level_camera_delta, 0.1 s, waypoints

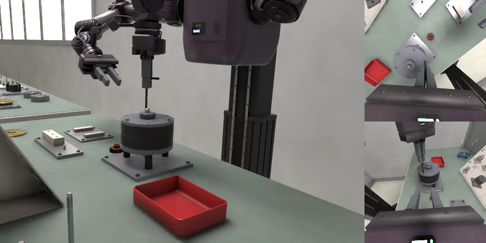R -205 102 962, 58 47 -67, -75 0 -66, 28. L -89 92 842, 1 100 0, 16 0 99, 5. Base. Camera 293, 1 22 98, 100 -4 0

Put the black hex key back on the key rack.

R501500500501499500500 L500501500500500500495 B500501500
